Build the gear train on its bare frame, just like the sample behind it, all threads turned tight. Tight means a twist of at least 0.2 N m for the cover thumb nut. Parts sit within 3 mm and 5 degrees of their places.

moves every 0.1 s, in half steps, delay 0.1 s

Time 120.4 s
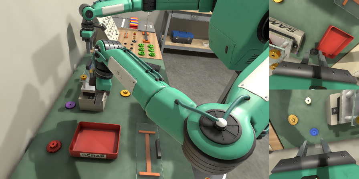C538 R442607471500600500498500400046e525537512 L476607361480598495524500403028e541554289

L589492525500488498500e510508492
L583496540500486500500
L579494548500486500500
L581492550500486498500
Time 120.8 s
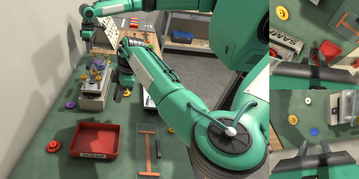C538 R442607471500600500498500400046e525537512 L494606367480598493533500406028e544555286

L584494552500486498500
L588496553500486500500
L584496552500486500500e483526541
L580496552500486500500e473508545
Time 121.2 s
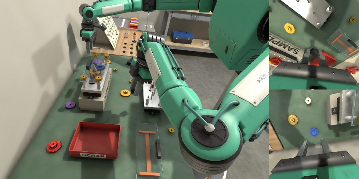C538 R442607471500600500498500400046e525537512 L511605378481598491543500409028e542561292

L578496556500486498500e457482549
L574496558500486498500e448462556
L565498550500488500500e450458553
L557502538500490500500e461464547
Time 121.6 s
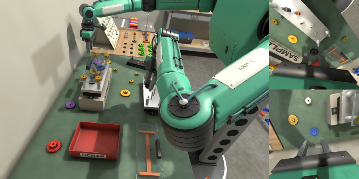C538 R442607471500600500498500400046e525537512 L527604390482598489552500414028e533558302

L541514523500494498500e481486531
L520526511e496506514
L508530504e504514502
L502522500
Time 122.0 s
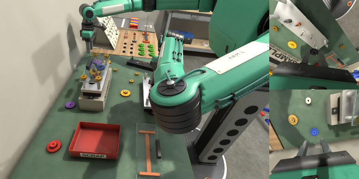C538 R442607471499600500498500400046e525537512 L533608394483598488555499416028e528555310

L502512500
hold
hold
hold
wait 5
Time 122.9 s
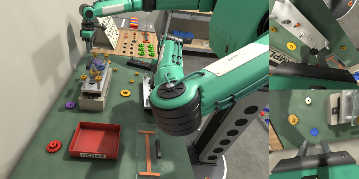C538 R442607471500600500498500400046e525537512 L533611394483598488555499416028e529557310

L500504498
L498508498
L500510498
L500510498
L500510498
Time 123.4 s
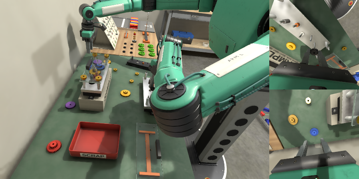C538 R442607471500600500498500400046e525537512 L533612394483598488555499416028e529557309

L500510498
hold
hold
hold
